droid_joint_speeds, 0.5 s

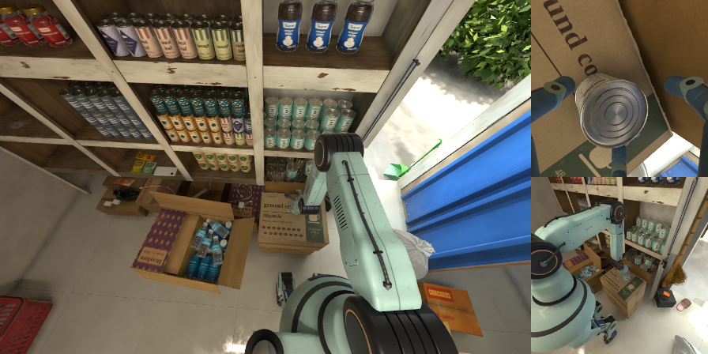R joints -6 74 107 3 -34 60, 454 45 138, 44 2 -90, 49 -84 22, 100, tips 0 -58 146, 51 29 146, -51 29 147. Torso joints 288. Base. Camera 40 213 1079, 52 2 -85, 4 -100 0

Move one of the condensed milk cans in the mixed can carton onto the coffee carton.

[0.01, 0.21, 0.06, -0.07, -0.75, 0.01, 0.29, 0.000, 0.000, 0.000, 0.000, 0.000, 0.000, 0.000, 0.000, 0.000, 0.000, 0.000, 0.000, 0.000]
